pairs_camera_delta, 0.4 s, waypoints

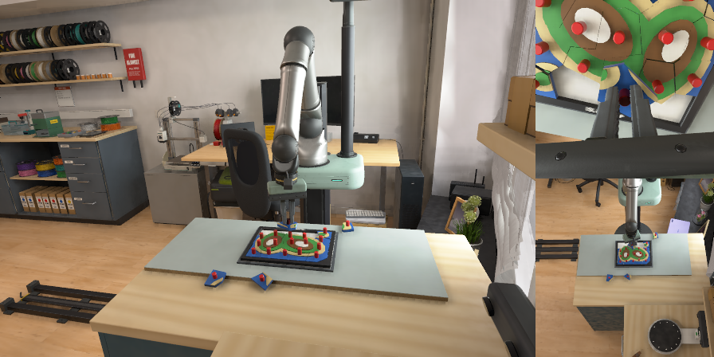R 62 125 1056, 6 95 31, -99 9 -8, 11. Base. Camera 544, -6 -95 -31

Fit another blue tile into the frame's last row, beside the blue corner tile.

position x=+66 y=+8 z=+20 rotation rx=-0.6 ry=-15.6 rz=-5.4 grip=-10 | base forward=+0 left=+0 turn_left=+0.0
